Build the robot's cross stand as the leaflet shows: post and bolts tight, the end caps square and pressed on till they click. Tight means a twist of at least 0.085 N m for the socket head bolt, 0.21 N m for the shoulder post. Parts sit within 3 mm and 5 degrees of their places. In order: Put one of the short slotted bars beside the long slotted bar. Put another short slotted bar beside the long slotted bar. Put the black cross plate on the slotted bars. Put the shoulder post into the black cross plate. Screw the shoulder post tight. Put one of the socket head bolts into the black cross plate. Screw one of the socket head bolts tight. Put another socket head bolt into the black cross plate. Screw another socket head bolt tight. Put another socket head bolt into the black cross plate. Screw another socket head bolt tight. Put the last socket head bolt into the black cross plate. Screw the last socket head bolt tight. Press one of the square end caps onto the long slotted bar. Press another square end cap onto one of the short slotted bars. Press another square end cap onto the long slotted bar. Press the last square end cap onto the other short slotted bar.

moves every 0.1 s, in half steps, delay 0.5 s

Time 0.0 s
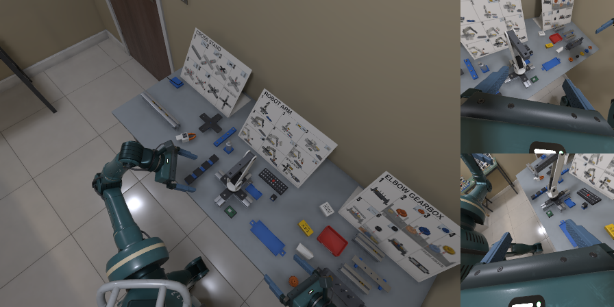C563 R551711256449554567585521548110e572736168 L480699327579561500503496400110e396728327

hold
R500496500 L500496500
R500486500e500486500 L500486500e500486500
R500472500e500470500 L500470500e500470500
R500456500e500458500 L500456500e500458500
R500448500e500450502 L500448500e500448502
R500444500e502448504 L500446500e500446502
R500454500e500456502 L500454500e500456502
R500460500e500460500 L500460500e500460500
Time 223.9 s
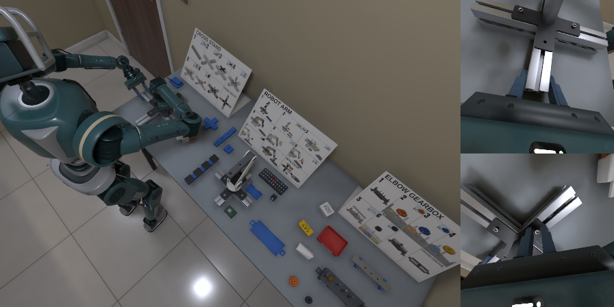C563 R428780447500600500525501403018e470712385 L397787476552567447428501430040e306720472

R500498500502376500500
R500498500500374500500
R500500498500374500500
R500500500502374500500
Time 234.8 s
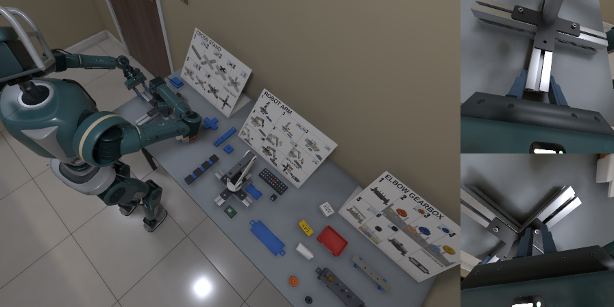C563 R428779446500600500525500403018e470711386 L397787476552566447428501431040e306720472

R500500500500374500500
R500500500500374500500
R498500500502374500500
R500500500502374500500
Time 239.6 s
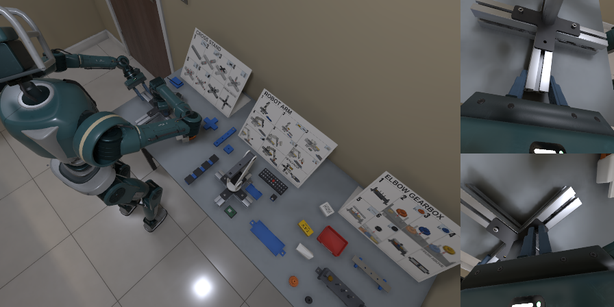C563 R428780446501600500525500403007e470711386 L397787476552566447428501431040e306720472

R500500500500426500500
R500500500502390498500
R500500500502376500500
R500500500500374500500e503476510
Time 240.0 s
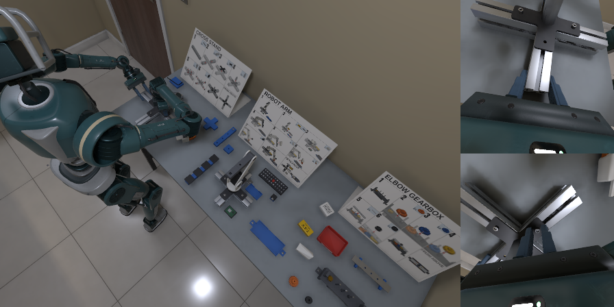C563 R428780446500600500525501403017e470711386 L397787476552566447428501431040e306720472

R500500500500374500500
R498500500502374500500
R500500500502374500500
R500500500502374500500
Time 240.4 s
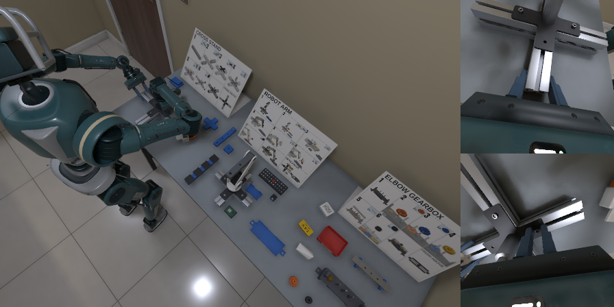C563 R428780446500600500564500423017e470709387 L397787476552566447428501431040e306720472

R500500500502374500500
R500500500502374500500e501476510
R500500500500374500500
R500498500500376498500
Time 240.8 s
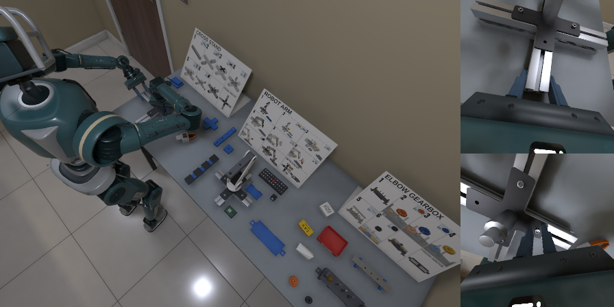C563 R428780446500600500600500503017e471705388 L397787476552566447428501431040e306720472

R500500500502376500500
R500500500502374500500
R502500498500374500500
R500500500500374500500
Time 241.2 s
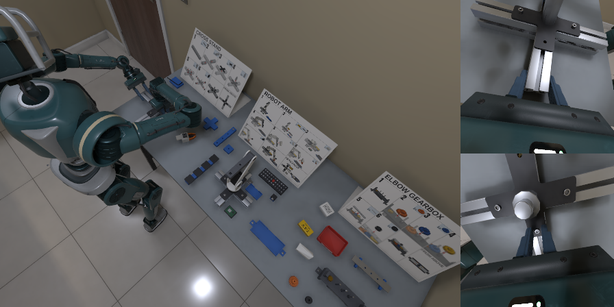C563 R428780446500600501560500580017e471701390 L397787476552566447428501431040e306720472

R500500500502374500500
R500500500502392500500
R500500500500424500500
R500500502500458500482
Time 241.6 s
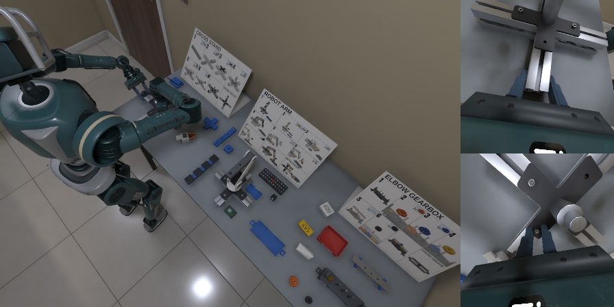C563 R428780447500600501475499597017e471698391 L397787476552566447428501431040e306720472

R500500500
hold
R500500498500500500500
hold
